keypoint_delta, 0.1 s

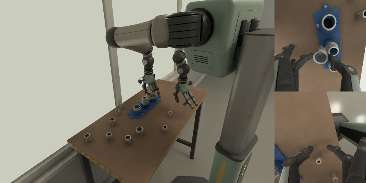R 277 560 948, 1 100 -2, 63 -2 -78, 38, tips 0 -29 145, 23 103 129, 0 27 146, -23 101 131. L 59 511 1001, 1 100 -3, -64 2 77, 36, tips 0 28 145, 23 -77 145, 0 -25 146, -23 -78 145. Base. Camera 645, -2 44 90, 100 5 0

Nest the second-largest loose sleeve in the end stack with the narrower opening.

R500500500501500501501500501t500500500i500500500m500500500r500502499 L514495553509500489490501512t500489497i500500500m500516495r500500500 B500500500
